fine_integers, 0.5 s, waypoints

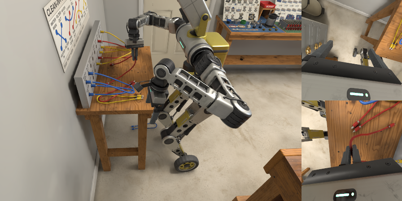R 356 -165 933, 0 23 -97, 98 20 5, 7. L 337 380 1012, 20 0 -98, 0 -100 0, 110. Base. Camera 442 920 1590, -14 -71 -69, -99 15 4
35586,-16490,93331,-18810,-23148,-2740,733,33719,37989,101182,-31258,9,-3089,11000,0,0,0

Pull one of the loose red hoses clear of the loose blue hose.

30281,-18520,84996,-18624,-23748,-1445,0,33724,37987,101160,-31252,11,-3081,11000,-4,1,0
